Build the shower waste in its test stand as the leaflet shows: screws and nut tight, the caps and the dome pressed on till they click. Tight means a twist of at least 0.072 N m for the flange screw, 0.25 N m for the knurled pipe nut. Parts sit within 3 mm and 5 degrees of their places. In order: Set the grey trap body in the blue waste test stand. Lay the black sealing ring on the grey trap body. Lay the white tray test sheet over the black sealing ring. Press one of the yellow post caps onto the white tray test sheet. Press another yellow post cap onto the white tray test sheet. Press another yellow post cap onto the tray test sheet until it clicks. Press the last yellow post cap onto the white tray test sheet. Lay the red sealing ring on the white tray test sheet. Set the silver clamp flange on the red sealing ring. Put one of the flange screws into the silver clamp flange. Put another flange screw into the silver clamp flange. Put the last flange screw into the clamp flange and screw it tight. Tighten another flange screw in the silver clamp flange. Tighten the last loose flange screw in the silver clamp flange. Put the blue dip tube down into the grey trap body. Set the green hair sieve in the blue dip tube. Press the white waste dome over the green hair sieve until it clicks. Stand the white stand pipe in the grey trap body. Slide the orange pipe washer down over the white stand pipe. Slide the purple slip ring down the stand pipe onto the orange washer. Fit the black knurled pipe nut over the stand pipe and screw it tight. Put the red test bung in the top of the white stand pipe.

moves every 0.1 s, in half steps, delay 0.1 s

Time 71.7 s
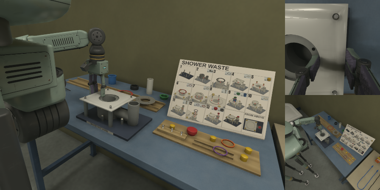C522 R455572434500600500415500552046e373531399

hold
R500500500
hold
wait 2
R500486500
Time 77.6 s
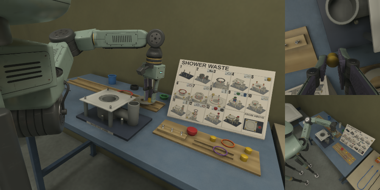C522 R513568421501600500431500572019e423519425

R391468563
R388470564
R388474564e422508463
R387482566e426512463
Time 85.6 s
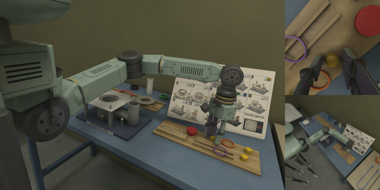C522 R578592387500600500476500597036e492533414

R500500500500500500464
hold
hold
hold
hold
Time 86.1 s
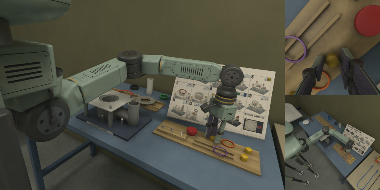C522 R578592387500600500476500597021e492533414

hold
hold
hold
hold
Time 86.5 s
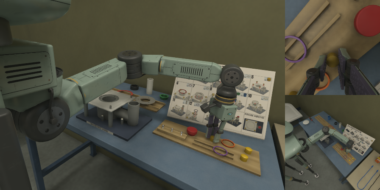C522 R578592387500600500476500597020e492533414

hold
R500484500
R496466501500498500500
R477442505500492500500
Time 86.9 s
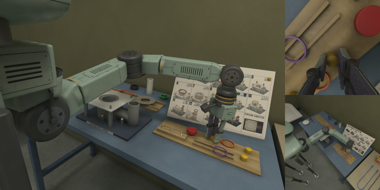C522 R578590387500600500476500597019e492532414

R454426512500486500500
R422422518500480500500e426446526
R395432524499474502500
R377446529499468502500
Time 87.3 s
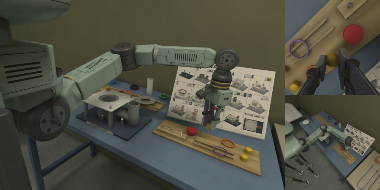C522 R569578389501600501467500595019e483525417

R370458530497466501500
R370470529497464503500e377486529
R368476530499462504500e379508527
R367480534499460504500e374510519
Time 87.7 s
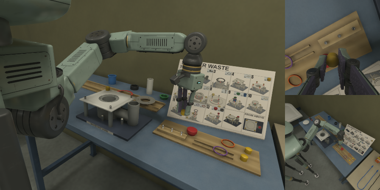C522 R540567396501600500443500582019e451519425

R371482533499458504500
R371482533499458504500
R369480532499458502500
R367480534499458502500
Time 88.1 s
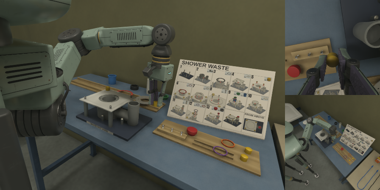C522 R517564402500600501424500565019e431518425

R369480532499458502500
R367480532497458503500e363494438
R370482530497460501500e369494425
R365482531499462502500
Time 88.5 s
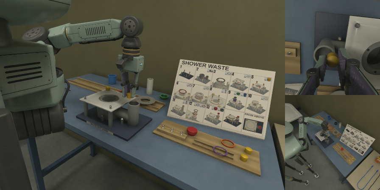C522 R486559409500600500407500536019e394519412

R367486532499466502500
R367496534499468502500e396520408
R372506529499470502500e405494386
R393520524499476502500e427494398
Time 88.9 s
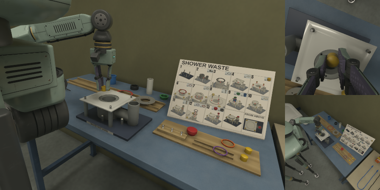C522 R462557415501600500401501516019e377523400

R418532517499484502500
R454534512499492502500
R479528506499496502500
R496516501
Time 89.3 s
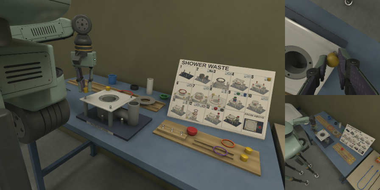C522 R445563419500600499400500503019e365525384

hold
hold
hold
R499506502
R499512502
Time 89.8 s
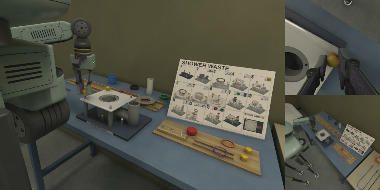C522 R444565419499600499400499503019e365526384

R500514500
R502512501
R500510500
R500506500
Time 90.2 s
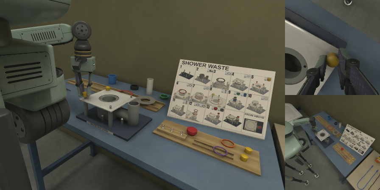C522 R444567419499600499400499503019e364528384

R500506500
hold
hold
hold
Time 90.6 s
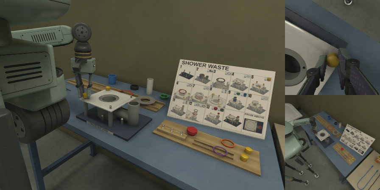C522 R444568419499600499400499503019e364528384

R500504500
R500508500
R500512500
R500514500
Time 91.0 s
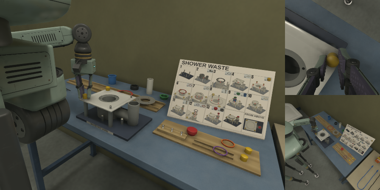C522 R444569419499600499400499503019e364529384

R500514500
R501516498
hold
hold
hold
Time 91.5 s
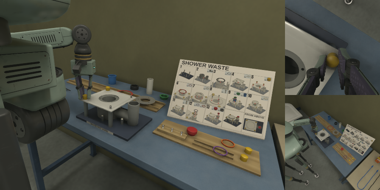C522 R444570419499600500400499503019e364529385

R500516500498500499515
R500516500498500499512
hold
hold
hold
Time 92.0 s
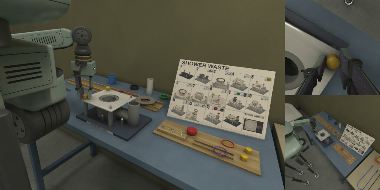C522 R444571419500600499400500503028e364530385

hold
hold
hold
R500492500
R501474498
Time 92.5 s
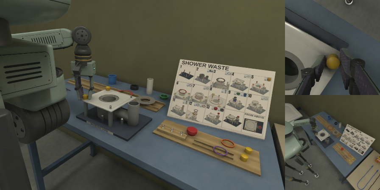C522 R444571419500600499400500503030e364530385

R505448497500498500500e511464497
R517432493500494500504
R551440481500490500500
R587458468500484500500
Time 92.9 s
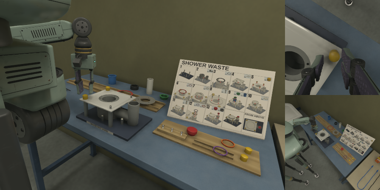C522 R446562418500600499400500501033e366524384

R613480458500480500500e574452569
R625496453500476500500e589478595
R627508454500472500500e601486597
R630514452499468497500e613486590
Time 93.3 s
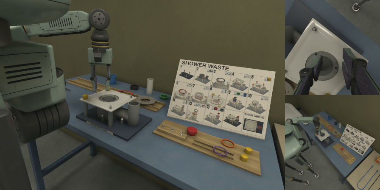C522 R467557411499600500401499487036e380515397

R630516452499468497500e626502590
R630518452501466498500e637514588
R630520452501464498500e646516574
R626518451501464498500e647520557
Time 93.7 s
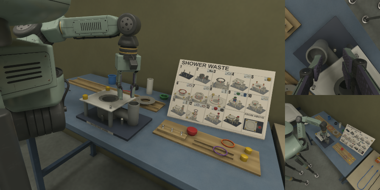C522 R497560400499600499408499462036e414514419

R626518451501464498500e649516541
R633520449501462498500e652514525
R632520451501462498500e649510507
R630520452501462498500e642516497
